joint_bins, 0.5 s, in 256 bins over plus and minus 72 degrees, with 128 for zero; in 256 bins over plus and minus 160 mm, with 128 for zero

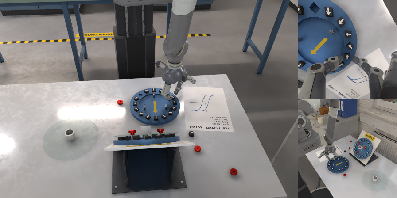R joints -11 69 7 129 17 -18 -119, 322 116 789, -6 5 -100, -58 81 7, 28, tips 0 -27 176, 30 124 157, 0 24 178, -30 124 157. Torso joints 960. Base. Camera 1176 -184 1600, -71 15 -69, 20 98 1

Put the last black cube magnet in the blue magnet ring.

126 117 124 121 129 147 132 47 128 128 128 128 128 128 128 128 128 128 128 128 128 128 128 128
